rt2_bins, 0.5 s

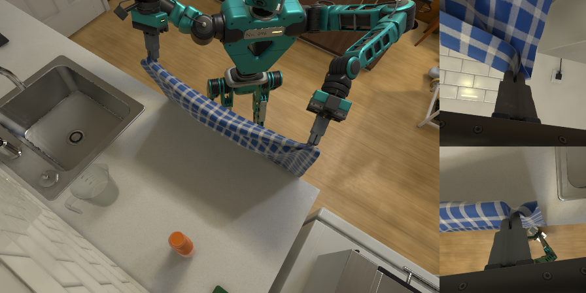R 223 -408 340, 36 -10 -93, -65 -74 -17, 2. L 599 -15 340, 74 -53 -42, 58 82 -1, 2. Camera 865 -345 933, -44 12 -89, 19 98 4

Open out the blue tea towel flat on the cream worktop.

0 178 79 87 109 134 121 255 176 79 86 115 109 132 255
